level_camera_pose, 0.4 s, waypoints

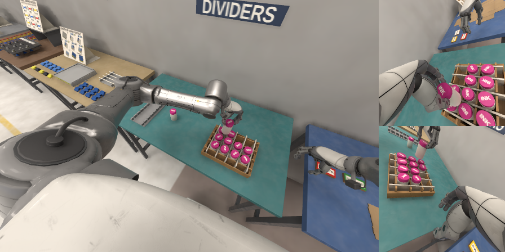R 518 562 199, 0 100 0, -26 0 96, 55, tips 13 15 134, 26 86 136, 7 87 135, -11 43 71. L 210 521 407, -1 100 -1, -97 -1 -26, 38, tips 14 -23 134, 26 -77 135, 7 -78 135, -11 -47 60. Base. Camera 734, 0 81 59, 100 0 0
R629641300500600500474500596055t500500500i500500500m500500500r500500500 L552630352499600499403499474038t500500500i500500500m500500500r500500500 B500500500

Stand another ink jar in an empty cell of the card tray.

R629640300499600500474500597055m500499500r499500499 L575633347500600500403500474024t501479495i498510498m500511497 B500500499
